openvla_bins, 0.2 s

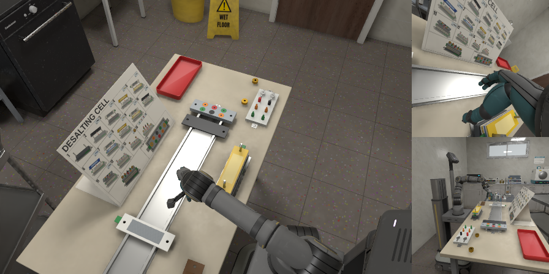R -65 159 996, 0 60 80, -34 -75 57, 66, tips 12 0 105, 18 79 106, 3 78 105. Base. Camera 1033, 0 -60 -80

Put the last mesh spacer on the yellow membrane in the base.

99 145 116 129 146 152 210 128 128 128 128 128 128 128 128 128 128 128 128
